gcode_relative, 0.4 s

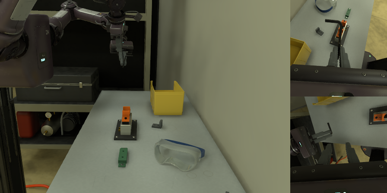R 433 79 349, 5 50 -87, -7 -86 -50, 34. L 443 177 260, 14 -71 -69, -97 -24 5, 4. Base. Camera 505 -1014 460, 4 95 -30, 100 -3 2

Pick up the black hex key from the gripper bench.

T2 G91 G1 X-2.5 Y-26.7 Z7.3 A-8.8 B-3.7 C-12.3 S0.1
